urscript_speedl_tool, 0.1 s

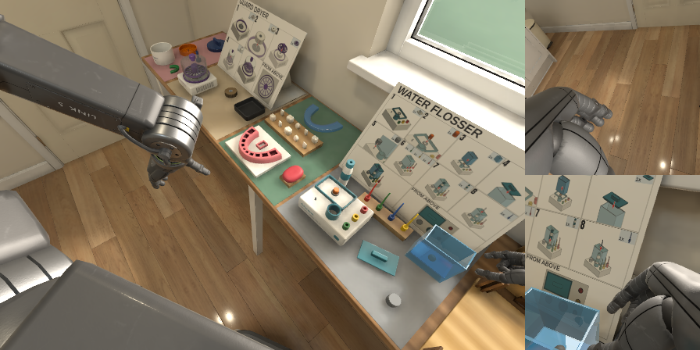R 479 558 180, -40 81 43, 73 0 68, 22, tips 13 16 106, 13 64 107, 5 36 68, -8 33 58, -18 33 51. L -166 435 334, 28 93 22, 96 -25 -15, 81, tips 13 10 103, 18 -89 104, 3 -89 105, -11 -90 102, -24 -88 86. Base. Camera 683, 0 80 60, 100 0 0

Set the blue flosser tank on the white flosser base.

speedl(in_tool([0.000, 0.000, 0.000, 0.00, 0.00, 0.00]), a=5) # right
rq_move(28) # right
set_thumb([0.004, -0.063, -0.011]) # right
set_index([0.020, 0.051, -0.003]) # right
set_middle([-0.002, 0.274, 0.078]) # right
set_ring([-0.009, 0.282, 0.123]) # right
set_little([-0.030, 0.197, 0.177]) # right
speedl(in_tool([0.000, 0.000, 0.000, 0.00, 0.00, 0.00]), a=5) # left
rq_move(0) # left
set_thumb([0.000, 0.000, 0.000]) # left
set_index([0.000, 0.000, 0.000]) # left
set_middle([0.000, 0.000, 0.000]) # left
set_ring([0.000, 0.000, 0.000]) # left
set_little([0.000, 0.000, 0.000]) # left
set_base([0.000, 0.000, 0.00])
